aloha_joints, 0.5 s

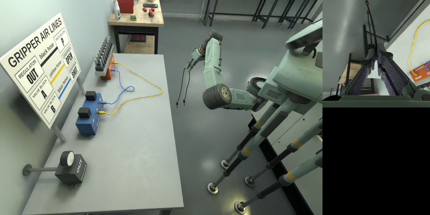R joints -71 109 56 122 -103 -94 -39, 654 27 986, 42 2 -91, 29 95 16, 4. Torso joints 535. Base. Camera 247 875 1536, 41 -57 -71, -78 -63 6
[-1.244, 1.909, 0.983, 2.121, -1.796, -1.639, -0.674, 0.03, 0.535, 0.000, 0.000, 0.000]

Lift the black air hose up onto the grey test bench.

[-1.247, 1.904, 0.991, 2.129, -1.789, -1.632, -0.676, 0.00, 0.585, 0.000, 0.000, 0.000]
